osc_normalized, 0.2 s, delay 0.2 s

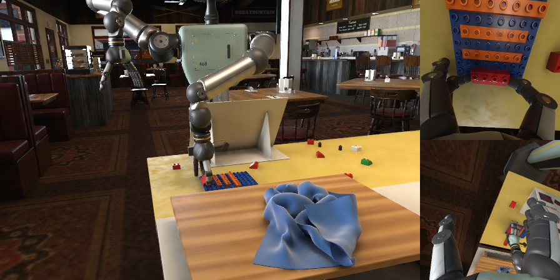R 279 -403 349, 0 0 -100, -49 87 0, 126, tips 0 -75 145, 23 74 147, 0 74 147, -23 74 147. L 522 -102 19, -2 5 -100, 100 9 -1, 60, tips 0 38 135, 23 -78 145, 0 -40 136, -23 -78 145. Base. Camera 1564 -204 450, -96 11 -26, 12 99 -3

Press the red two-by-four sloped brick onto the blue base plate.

[-0.003, 0.000, 0.001, 0.000, 0.000, 0.000, -1.00, 0.000, 0.000, 0.000, 0.000, 0.000, 0.000, 0.000, 0.000, 0.000, 0.000, 0.000, 0.000, 0.001, 0.000, 0.039, -0.005, -0.007, 0.001, -0.20, 0.000, 0.014, 0.012, 0.000, -0.058, -0.033, 0.000, -0.009, 0.014, 0.000, -0.058, -0.033, 0.000, 0.000, 0.000]
